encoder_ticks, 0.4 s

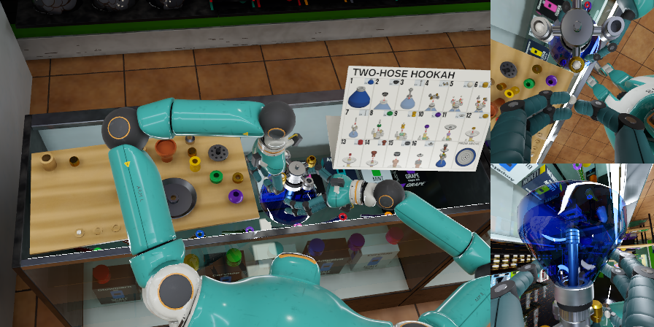R joints 62 55 -52 117 102 -36 -118, 408 32 86, 9 90 -42, -100 9 -2, 91, tips 0 -52 146, 12 63 147, -12 49 147. L joints 111 61 -68 115 -62 97 -55, 341 114 192, 0 1 -100, -72 -70 0, 3, tips 0 11 130, 12 -11 131, -12 -7 130. Torso joints 487. Base. Camera -257 95 1190, 54 6 -84, 22 -97 7
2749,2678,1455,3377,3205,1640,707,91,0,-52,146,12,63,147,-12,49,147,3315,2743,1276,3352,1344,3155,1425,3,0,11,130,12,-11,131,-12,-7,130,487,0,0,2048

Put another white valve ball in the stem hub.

2748,2674,1449,3373,3201,1636,705,76,0,-34,146,12,50,149,-12,35,147,3373,2566,1245,3185,1325,3153,1442,1,0,10,129,12,-8,130,-12,-8,130,486,0,0,2048
